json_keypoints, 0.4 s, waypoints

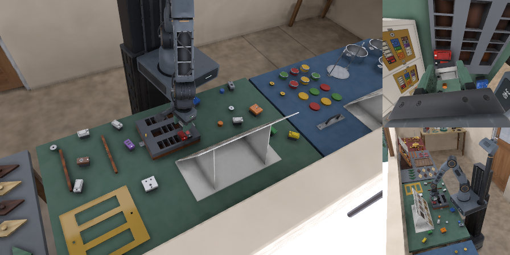R 343 -175 120, 0 1 -100, -100 -3 0, 44. Base. Camera 837 -615 919, -45 44 -78, 65 76 6
{"arm": {"points": [343.3, -175.7, 240.4, 375.2, -173.9, 120.4, 311.4, -175.8, 120.4]}, "base": [0.0, 0.0, 0.000]}

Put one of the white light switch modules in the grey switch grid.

{"arm": {"points": [344.5, -215.4, 227.2, 371.9, -220.6, 107.2, 317.2, -209.3, 107.2]}, "base": [0.1, 0.0, 0.000]}
